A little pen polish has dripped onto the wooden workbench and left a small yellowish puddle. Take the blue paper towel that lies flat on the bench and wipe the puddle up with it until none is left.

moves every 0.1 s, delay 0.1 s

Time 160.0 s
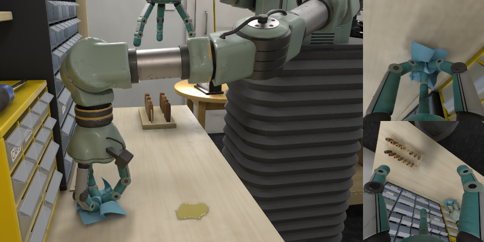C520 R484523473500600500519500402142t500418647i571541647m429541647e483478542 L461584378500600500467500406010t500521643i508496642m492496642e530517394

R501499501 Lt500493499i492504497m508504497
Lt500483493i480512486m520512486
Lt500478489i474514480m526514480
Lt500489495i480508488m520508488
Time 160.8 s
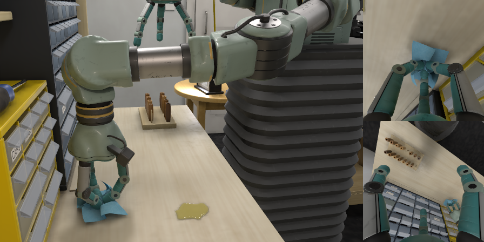C520 R484523473500600500519500402142t500418647i571541647m429541647e483478542 L461583379500600500467500406004t500515644i508498644m492498644e531517394

Lt500481489i471514477m529514477
Lt500475484i466517468m534517468
Lt500475483i466517467m534517467
Lt500475483
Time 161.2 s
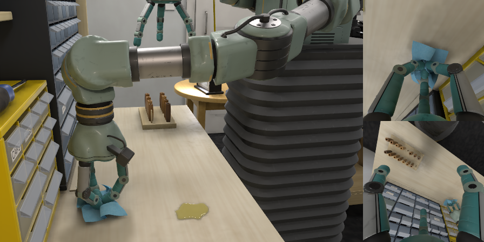C520 R484523473500600500519500402142t500418647i571541647m429541647e483478542 L461583379500600500467500406002t500514644i506499644m493499644e531517394

hold
L502498502
hold
hold
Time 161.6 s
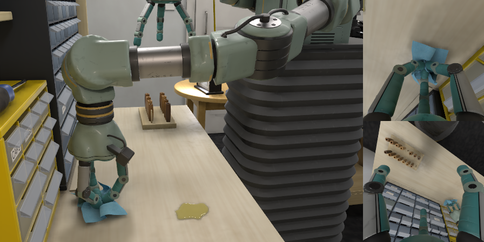C520 R484523473500600500519500402142t500418647i571541647m429541647e483478542 L461583379500600500467500406002t500514643i506499644m494499644e531517394

hold
hold
hold
Lm534517468
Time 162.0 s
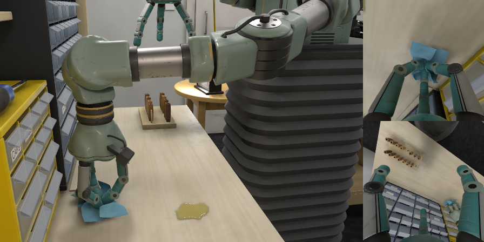C520 R484523473500600500519500402142t500418647i571541647m429541647e483478542 L461583379500600500467500406002t500514644i506500644m494498644e531517394

hold
hold
hold
hold
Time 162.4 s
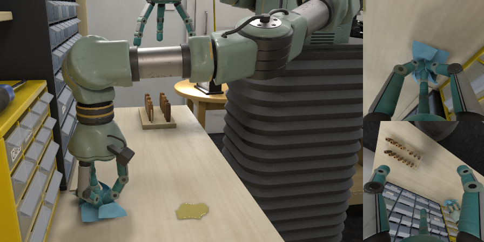C520 R484523473500600500519500402142t500418647i571541647m429541647e483478542 L461583379500600500467500406002t500514644i506500644m494498644e531517394

hold
hold
hold
hold
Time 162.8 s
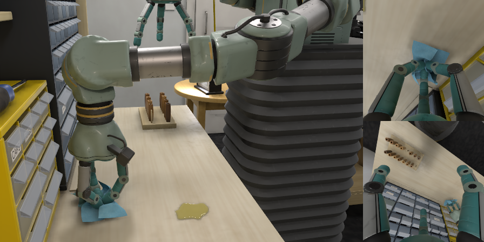C520 R484523473500600500519500402142t500418647i571541647m429541647e483478542 L461583379500600500467500406002t500514644i506500644m494498644e531517394

hold
hold
hold
L501499501
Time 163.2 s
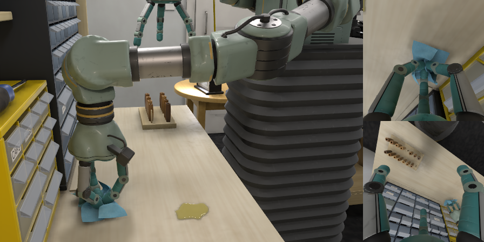C520 R484523473500600500519500402142t500418647i571541647m429541647e483478542 L461583379500600500467500406002t500514644i506500644m494498644e531517394

hold
hold
hold
hold
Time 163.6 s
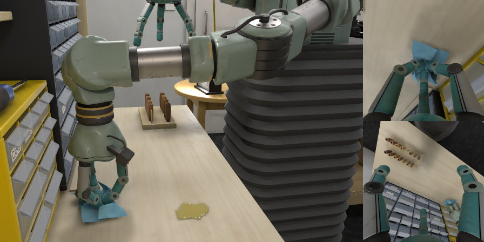C520 R484523473500600500519500402142t500418647i571541647m429541647e483478542 L461583379500600500467500406002t500514644i506500644m494498644e531517394

hold
hold
hold
L502490502
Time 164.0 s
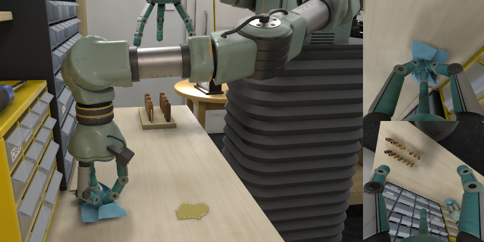C520 R484523473500600500519500402142t500418647i571541647m429541647e483478542 L461583379500600500467500406002t500514644i506500644m494498644e531517394

L504482502
L513468500
L526460499
L544463497
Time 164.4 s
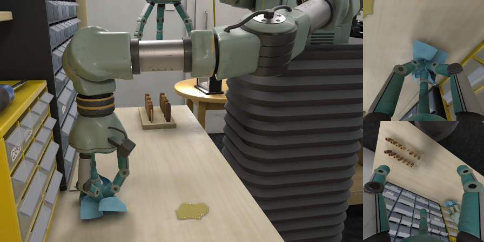C520 R484523473500600500519500402142t500418647i571541647m429541647e483478542 L463577379500600499467499406002t500514644i506500644m494498644e534514390

L556474498
L555485497
L545493498
L528496499
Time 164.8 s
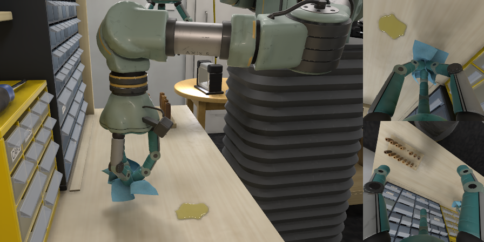C520 R485523473500600500519500402142t500418647i571541647m429541647e483478542 L479571377499600499467499406002t500514644i507500644m494498644e550512379

hold
hold
hold
hold
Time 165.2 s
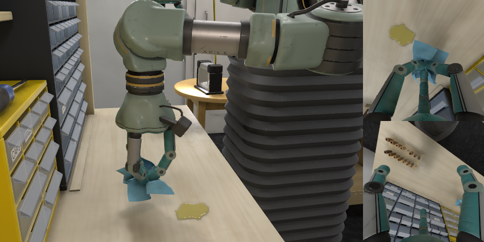C520 R484523473500600500519500402142t500418647i571541647m429541647e483478542 L482571377500600500467500406002t500514644i507500644m494498644e553512377

hold
L508502500
L516506499
L531514496
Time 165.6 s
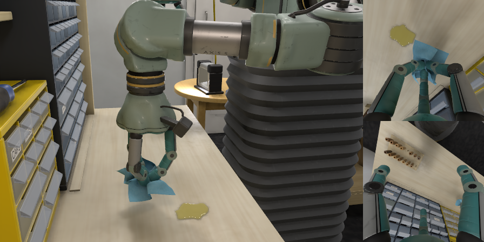C520 R484523473500600500519500402142t500418647i571541647m429541647e483478542 L483571377500600500467500406002t500514644i507500644m494498644e555512377

L543520494
L547524493
L544525494
L536522497
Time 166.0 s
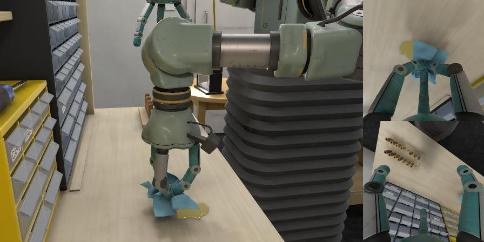C520 R485523473500600500519500402142t500418647i571541647m429541647e483478542 L496578375500600499467499406002t500514644i507500644m494498644e567514373

L529519501
L522512505
L518507509
L511502513
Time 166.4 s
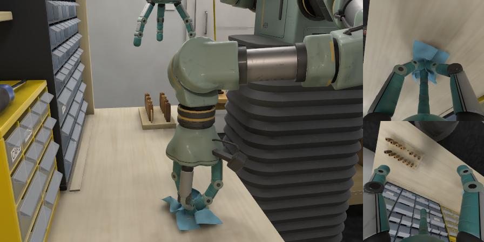C520 R484523473500600500519500402142t500418647i571541647m429541647e483478542 L503583375500600499467499406002t500514644i507500644m494498644e574514372

L505499516
L496498515
L489498513
L484498506
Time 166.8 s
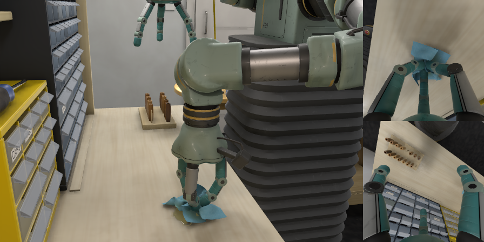C520 R484523473500600500519500402142t500418647i571541647m429541647e483478542 L504584379500600500467500406002t500514644i507500644m494498644e573515372

L483498499
L486498489
L492498482
L502497479
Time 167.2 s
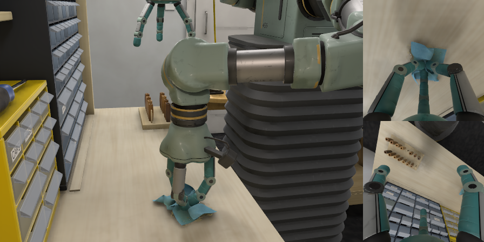C520 R484523473500600500519500402142t500418647i571541647m429541647e483478542 L499583377500600500467500406002t500514644i507500644m494498644e569516373

L512497480
L522497488
L528498498
L528499513
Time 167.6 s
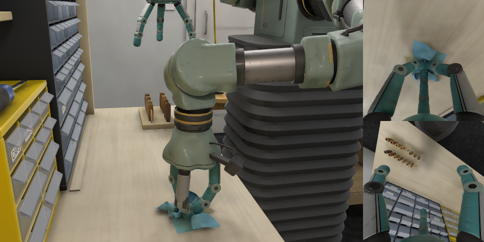C520 R484523473500600500519500402142t500418647i571541647m429541647e483478542 L503583372500600500467500406002t500514644i506500644m494498644e573514371

L523499525
L509499534
L494499537
L478499531
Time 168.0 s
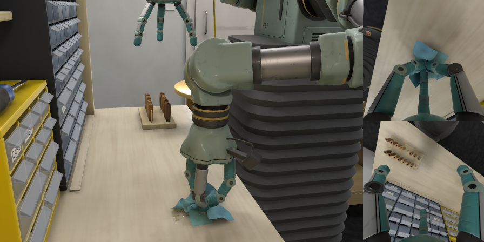C520 R485523473500600500519500402142t500418647i571541647m429541647e483478542 L508583380500600499467499406002t500514644i506500644m494498644e577514371

L467499520
L463498502
L465499486
L476499471
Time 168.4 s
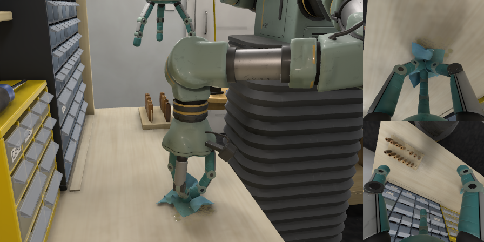C520 R484523473500600500519500402142t500418647i571541647m429541647e483478542 L497584383500600500467500406002t500514644i506500644m494498644e567517374

L489498462
L507497460
L522497465
L535497477
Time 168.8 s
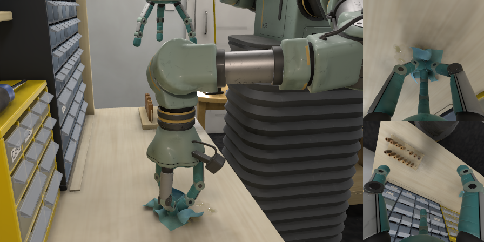C520 R484523473500600500519500402142t500418647i571541647m429541647e483478542 L496583372500600500467500406002t500514644i506500644m494498644e567516374

L541497491
L540497510
L534497525
L520497537
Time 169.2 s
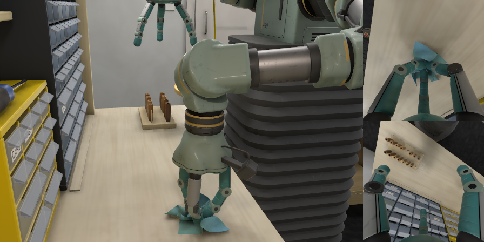C520 R485523473500600500519500402142t500418647i571541647m429541647e483478542 L508583371500600499467499406002t500514644i506500644m494498644e578512370

L505498543
L487499540
L474500533
L464500517
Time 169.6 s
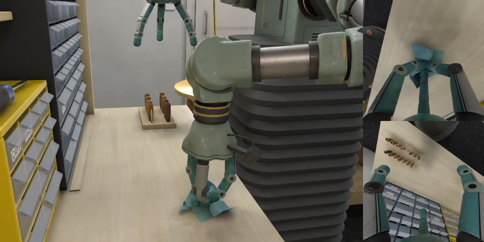C520 R484523473500600500519500402142t500418647i571541647m429541647e483478542 L507583383500600499467500406002t500514644i506500644m494498644e576514371

L461499501
L467499483
L477499471
L494498464
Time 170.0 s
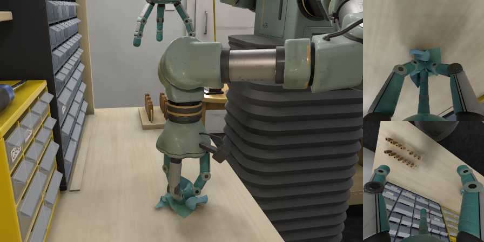C520 R484523473500600500519500402142t500418647i571541647m429541647e483478542 L496584381500600500467500406002t500514644i506500644m494498644e566517374

L510497464
L525497473
L534497485
L534498501
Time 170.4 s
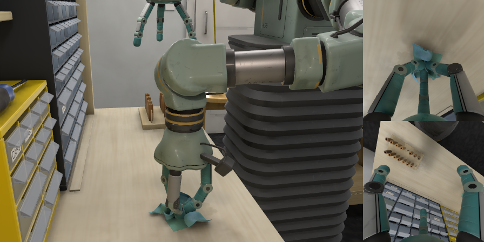C520 R484523473500600500519500402142t500418647i571541647m429541647e483478542 L500583371500600500467500406002t500514644i506500644m494498644e571515372

L528498512
L517498518
L505498517
L492499514
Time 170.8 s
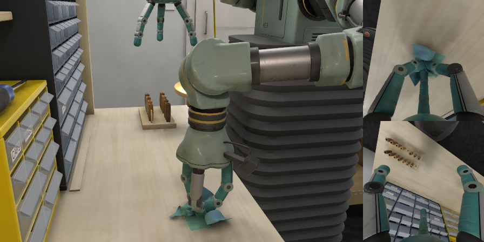C520 R485523473500600500519500402142t500418647i571541647m429541647e483478542 L507583375500600499467499406002t500514644i506500644m494498644e577513371

L480498510
L468495507
L460491506
L457479504
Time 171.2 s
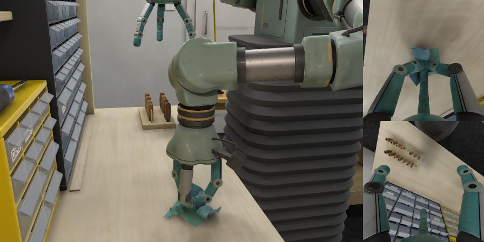C520 R484523473500600500519500402142t500418647i571541647m429541647e483478542 L499583377500600500467500406001t500514644i506500644m494498644e569515373

L456467503
L453462503
L450464503
L454473503
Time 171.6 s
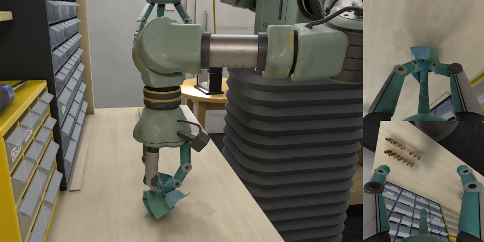C520 R484523473500600500519500402142t500418647i571541647m429541647e483478542 L485574377500600500467500406001t500514644i506500644m494498644e556513377

L463482503
L477489502
hold
hold
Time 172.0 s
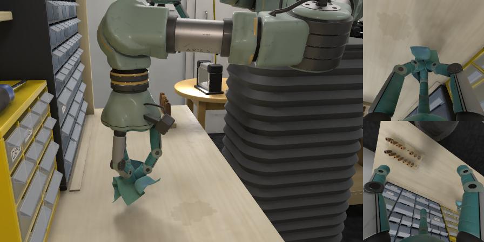C520 R484523473500600500519500402142t500418647i571541647m429541647e483478542 L475570378500600500467500406001t500514644i506500644m494498644e546511381

hold
hold
hold
hold
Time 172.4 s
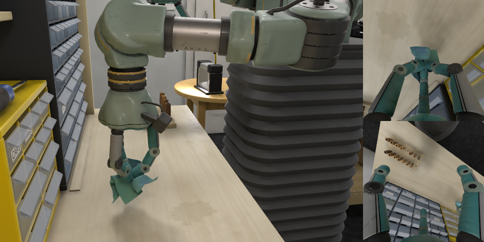C520 R485523473500600500519500402142t500418647i571541647m429541647e483478542 L475569378500600500467500406001t500514644i506500644m494498644e546511381

hold
hold
L501499501
hold
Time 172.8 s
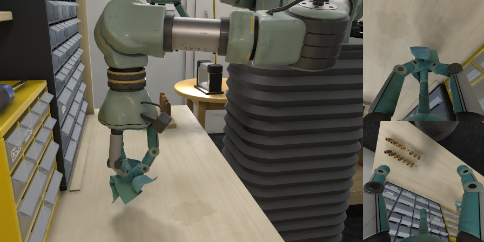C520 R484523473500600500519500402142t500418647i571541647m429541647e483478542 L475569378500600500467500406001t500514644i506500644m494498644e546511381

hold
hold
L495499502
L488500503
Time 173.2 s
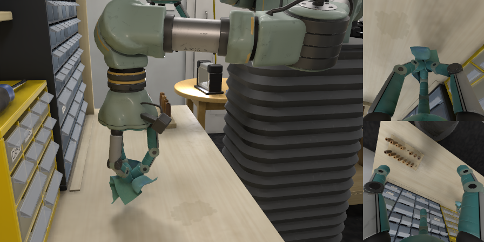C520 R484523473500600500519500402142t500418647i571541647m429541647e483478542 L475570378500600500467500406001t500514644i506500644m494498644e546511381

L477507504
L470514505
L472523504
L479528503
